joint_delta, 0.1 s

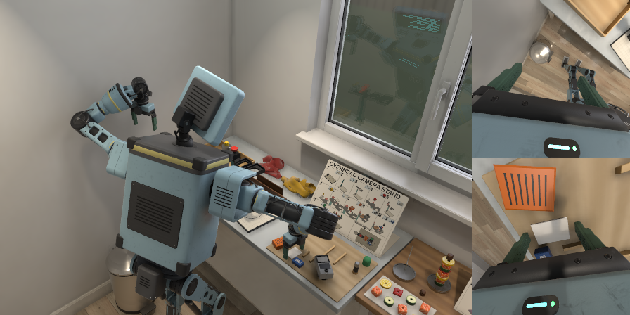R joints 88 93 -110 128 61 -56 -22, 249 -437 20, -1 0 -100, 91 -41 0, 88. L joints 160 82 -106 119 -68 115 -139, 333 420 405, 0 1 -100, 1 -100 -1, 110. Torso joints 449. Base. Camera -996 -820 1370, 73 40 -55, 48 -88 0

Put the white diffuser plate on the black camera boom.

R501501501501501499499460
